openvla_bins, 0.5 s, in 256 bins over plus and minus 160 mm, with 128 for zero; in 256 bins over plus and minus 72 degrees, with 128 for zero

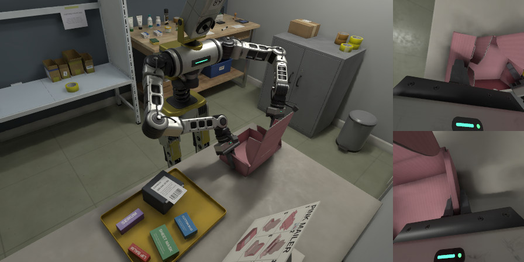R 169 150 1109, 36 91 21, -73 41 -55, 9. L 378 0 1241, -13 95 27, -67 12 -73, 0. Base. Camera 1684, 4 -78 -62

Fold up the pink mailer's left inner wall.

128 128 128 128 128 128 15 112 160 136 128 128 128 0 128 128 128
